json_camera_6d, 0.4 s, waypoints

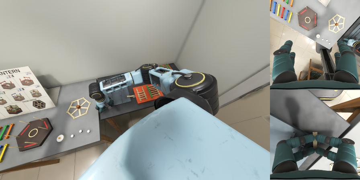R -211 125 666, 0 55 84, -66 63 -41, 1, tips 19 -8 108, 19 9 109, -19 9 109, -19 -8 109. L -520 73 251, 0 55 83, 69 -61 40, 112, tips 19 66 131, 19 -66 131, -19 -66 131, -19 66 131. Base. Head -47 57. Camera 1431, 0 -55 -84
{"right": {"position": [-0.211, 0.125, 0.666], "rotation": [0.752, 0.552, -0.360, -0.659, 0.628, -0.415], "gripper": 0.001, "thumb": [0.019, -0.008, 0.108], "index": [0.019, 0.009, 0.109], "middle": [-0.019, 0.009, 0.109], "ring": [-0.019, -0.008, 0.109]}, "left": {"position": [-0.520, 0.073, 0.251], "rotation": [-0.728, -0.573, 0.377, 0.686, -0.607, 0.401], "gripper": 0.112, "thumb": [0.019, 0.066, 0.131], "index": [0.019, -0.066, 0.131], "middle": [-0.019, -0.066, 0.131], "ring": [-0.019, 0.066, 0.131]}, "base": [0.000, 0.000, 0.000], "head": [-0.814, 0.987]}

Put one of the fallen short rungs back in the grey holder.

{"right": {"position": [-0.212, 0.126, 0.667], "rotation": [0.752, 0.552, -0.360, -0.659, 0.628, -0.414], "gripper": 0.000, "thumb": [0.019, -0.007, 0.107], "index": [0.019, 0.007, 0.107], "middle": [-0.019, 0.006, 0.107], "ring": [-0.019, -0.006, 0.107]}, "left": {"position": [-0.520, 0.073, 0.251], "rotation": [-0.728, -0.573, 0.378, 0.686, -0.607, 0.401], "gripper": 0.112, "thumb": [0.019, 0.066, 0.131], "index": [0.019, -0.066, 0.131], "middle": [-0.019, -0.066, 0.131], "ring": [-0.019, 0.066, 0.131]}, "base": [0.000, 0.000, 0.000], "head": [-0.813, 0.987]}
